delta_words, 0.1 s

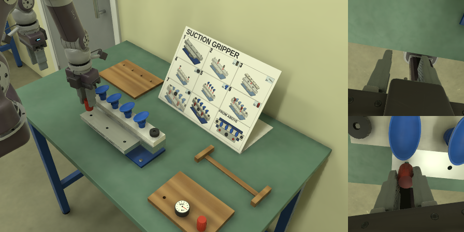R -283 688 873, 0 100 0, 88 0 -47, 24. L -467 626 1006, 0 100 0, 71 0 -70, 44. Base. Camera 838, 0 65 76, 100 0 0

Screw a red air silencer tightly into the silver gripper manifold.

R right 1 down 5 near 2 close 5 L right 0 B500500500
